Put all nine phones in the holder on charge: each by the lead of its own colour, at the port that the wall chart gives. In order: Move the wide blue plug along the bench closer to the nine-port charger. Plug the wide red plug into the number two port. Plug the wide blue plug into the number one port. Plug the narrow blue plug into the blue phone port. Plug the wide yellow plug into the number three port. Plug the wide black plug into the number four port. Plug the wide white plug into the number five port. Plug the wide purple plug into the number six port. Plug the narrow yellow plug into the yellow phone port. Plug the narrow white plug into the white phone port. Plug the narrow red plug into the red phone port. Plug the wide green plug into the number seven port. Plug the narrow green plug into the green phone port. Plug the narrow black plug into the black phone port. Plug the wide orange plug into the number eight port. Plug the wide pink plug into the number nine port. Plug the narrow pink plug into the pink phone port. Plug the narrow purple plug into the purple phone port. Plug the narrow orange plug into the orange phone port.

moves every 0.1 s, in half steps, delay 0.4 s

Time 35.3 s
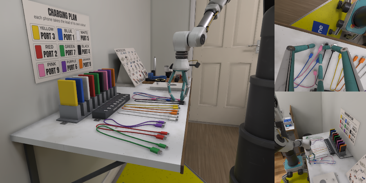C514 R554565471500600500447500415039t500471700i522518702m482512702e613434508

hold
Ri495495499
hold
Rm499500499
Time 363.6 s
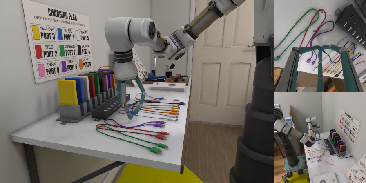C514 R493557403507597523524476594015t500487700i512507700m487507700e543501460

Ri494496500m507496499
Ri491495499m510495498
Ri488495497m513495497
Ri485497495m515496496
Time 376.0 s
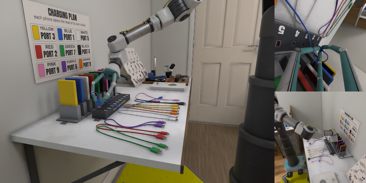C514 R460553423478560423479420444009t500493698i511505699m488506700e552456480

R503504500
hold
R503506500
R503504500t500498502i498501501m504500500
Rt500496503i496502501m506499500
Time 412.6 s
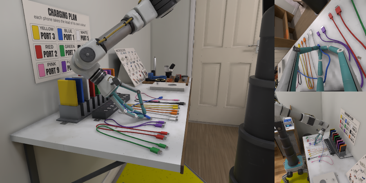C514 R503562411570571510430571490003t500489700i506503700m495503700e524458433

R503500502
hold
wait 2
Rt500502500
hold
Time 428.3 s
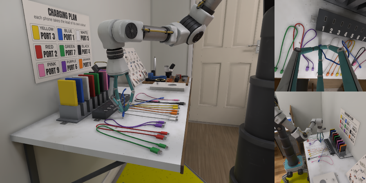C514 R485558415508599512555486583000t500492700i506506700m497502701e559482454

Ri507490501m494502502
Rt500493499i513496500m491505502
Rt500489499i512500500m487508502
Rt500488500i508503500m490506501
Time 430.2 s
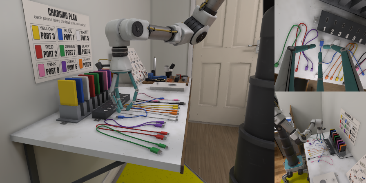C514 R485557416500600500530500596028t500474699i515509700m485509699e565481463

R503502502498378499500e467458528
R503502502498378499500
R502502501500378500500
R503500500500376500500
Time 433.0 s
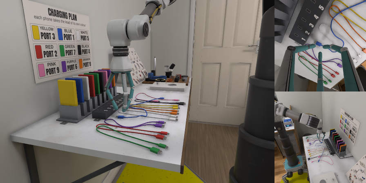C514 R484558416500600500599500483028t500474699i515509700m485509699e536438477

R503504502500500500500
hold
hold
R503508502
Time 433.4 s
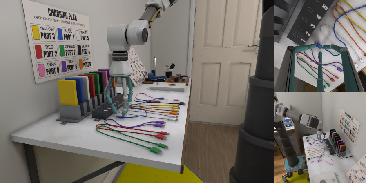C514 R484561416499600500599501484028t500474699i515509700m485509699e537440476

R502516504
R502518504
R500516503
R500512503
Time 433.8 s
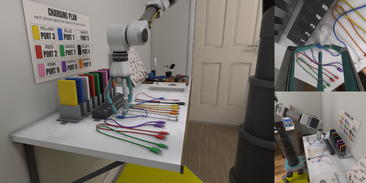C514 R484562417500600500599501484028t500474699i515509700m485509699e537440476

R502510501
R502508501
R500506500
hold
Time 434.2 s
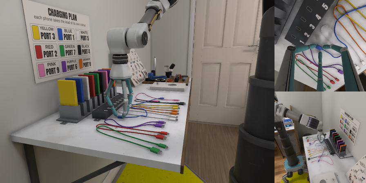C514 R484564417500600500599500484028t500474699i515509700m485509699e537442475

R502504501t500499500
hold
Rt500499501
Rt500500501
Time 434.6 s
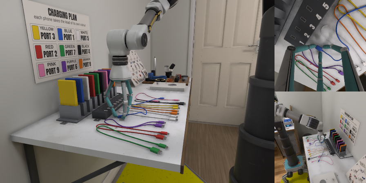C514 R483565417499600500599501484028t500474699i515509700m485509699e536442475

Rt500501501
R502502501t500502500
Rt500503499
R499500502t500501499
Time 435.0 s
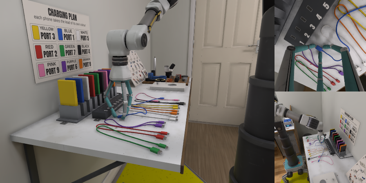C514 R483566417499600500599501484029t500472700i515509700m485509699e536443475

R499500502
Rt500499500
Rt500499500
hold
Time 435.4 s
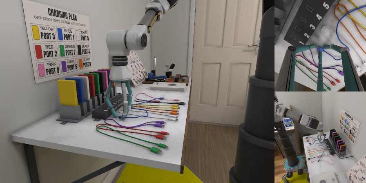C514 R483566417500600500599500484027t500475700i515509700m485509699e536443475

hold
R503492500500502500500
R504484501
R511482498500504500500
R518486499500506500500
R517492498500506500500
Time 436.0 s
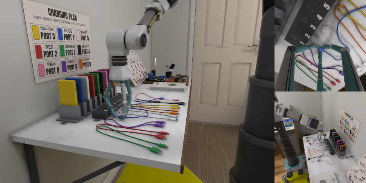C514 R483565417500600500599501484028t500473700i515509700m485509699e536442474

hold
hold
hold
R504508501
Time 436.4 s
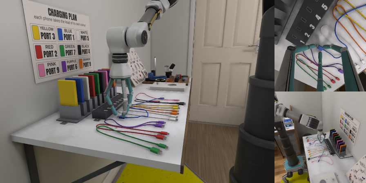C514 R484563417500600500598500482028t500473700i515509700m485509699e537441476

R507512500
R507516500
R504514501
R502510501
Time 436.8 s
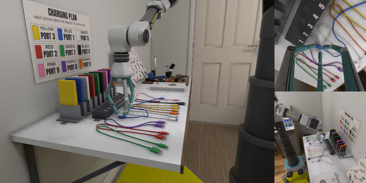C514 R485563417500600500598500480028t500473700i515509700m485509699e537441476

R502508501
R500508503
R500508503
hold
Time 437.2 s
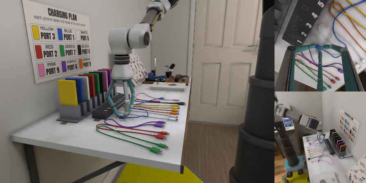C514 R485565417500600500598500480028t500473700i515509700m485509699e537443476

hold
hold
Rt500499501
R503504500t500498501i492495500m508496500
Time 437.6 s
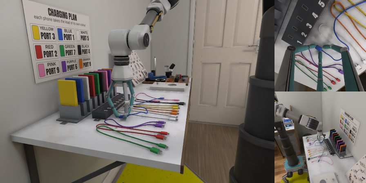C514 R485565417500600500598501480028t500474699i515509700m485509699e537443475

Rt500497501
Rm507496500
Ri491495498m510494499
Ri487494496m514493497
Ri483492494m517491495
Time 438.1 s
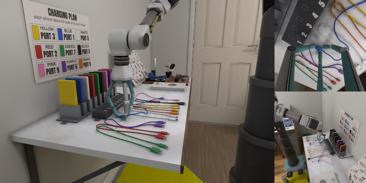C514 R485565417499600500598501480024t500474700i512507700m487507700e537443475

Rt500502500i480492492m519491492
Rt500506499i482493492m516494493
Rt500510497i482493492m514495493
hold
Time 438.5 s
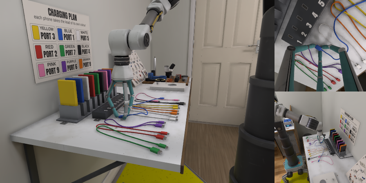C514 R485565416499600500598501480021t500470700i510505701m491504701e537443475

hold
hold
hold
R504504501500500503500
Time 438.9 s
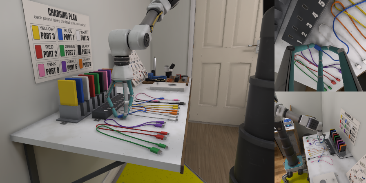C514 R485565417499600500598501480017t500470700i505505699m494505699e537443475

R506502502501500508500
R509502502504500515500e511502508
R509500502504500521500
R510502500505500526500
R511502498506500529500t500500501i506501502m496501501
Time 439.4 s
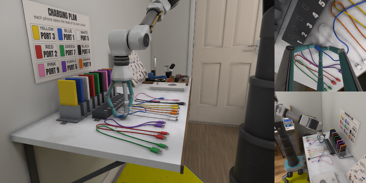C514 R485565417498600501598502481017t500470699i505505699m494505699e538443476

R513502500504500531500t500496503
R510500500505500534500t500493504i505503502
R508500499505500534500t500498501
R508500499505500534500t500501499
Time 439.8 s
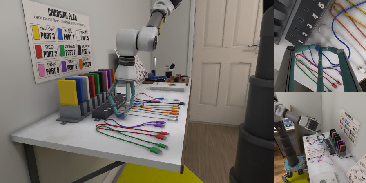C514 R485565417484599504597517481008t500477698i503501697m495502698e542445479

R507500498506500532500t500502498
R508500499506500532500
R507502500506500532500
R507502500505500534500t500501500
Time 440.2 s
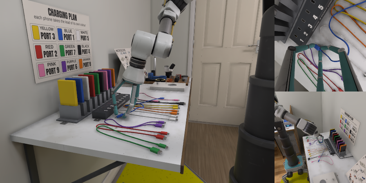C514 R485565417468594507593533482018t500471701i508504699m492505699e549451481

R507502500505500534500
R507502500505500534500
R507504500506500532500
R506504499506500529500
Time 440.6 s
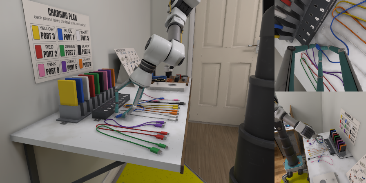C514 R485564417449585511584552483017t500473700i508504699m492505699e555457481

R506504499505500524500
R503502500502500517500
R502502501502500511500
hold
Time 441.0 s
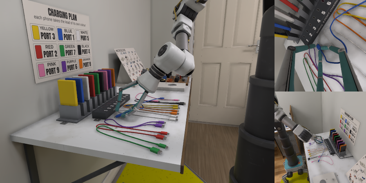C514 R485564417434574513572567485016t500474700i508504699m492505699e561464480

hold
hold
Ri498499500m502499500
hold
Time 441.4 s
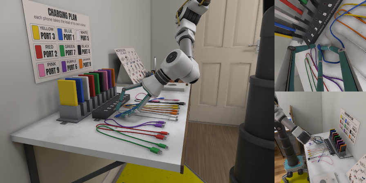C514 R484563417429568514567573486016t500474700i508504699m492505699e562466479

hold
Ri498499500m503499500
Ri497498500m504498500
Ri499499500m501499500
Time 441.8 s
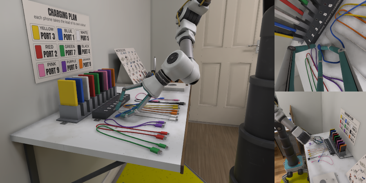C514 R484563417428568514567573486015t500474700i507504700m493504699e562466479

hold
Ri501501500
hold
hold
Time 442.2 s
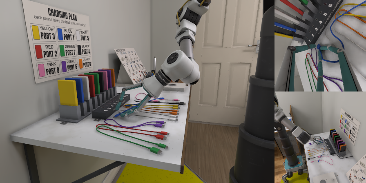C514 R484563417428568514567573486011t500474700i505502700m496503699e562466479

hold
R499502502
R498502503
R496502502
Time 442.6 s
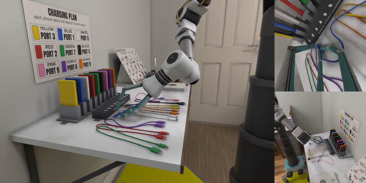C514 R484563417428568514567573486013t500474700i506503700m495503699e562466479

R496500502
hold
R498500503
R498502503
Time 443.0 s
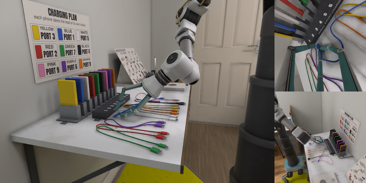C514 R484563417428568514567573486013t500474700i506503700m494503700e562466479

hold
hold
hold
hold
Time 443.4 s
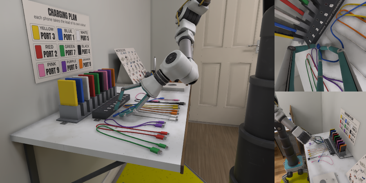C514 R483563417428568514567573486013t500474700i506503700m494503700e562466479

R499500502
R496500502e487494498
R492500504
R492502504
R492502504
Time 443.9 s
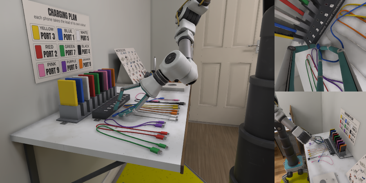C514 R482563417428568514567573486013t500474700i506503700m494503700e562466479

R495502504
R496500502
R496500502
hold
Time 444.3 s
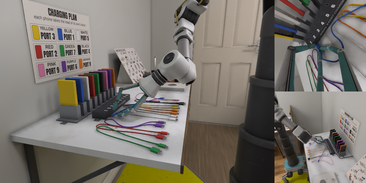C514 R481563418428568515567573486013t500474700i506503700m494503700e560465478

R498502503
hold
R498502503i499499499
hold
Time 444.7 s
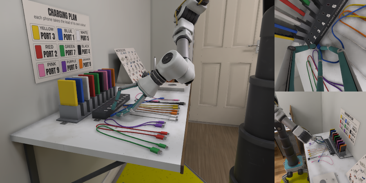C514 R480563418428568514567573486013t500474700i506503700m494503700e560465478

R495502504m501501500
Ri500498501
Rm501500500
R498502503500500500500i500497502
